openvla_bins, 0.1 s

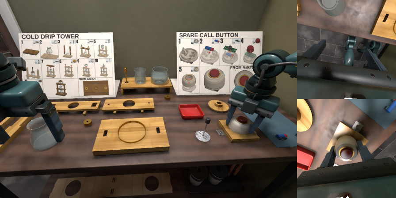R 306 85 459, 0 83 56, 74 38 -56, 58. L -254 80 296, 0 83 56, 100 -3 4, 110. Base. Camera 363, 0 -83 -56

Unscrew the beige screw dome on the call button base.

129 128 128 128 126 126 112 128 128 128 128 128 128 255 128 128 128
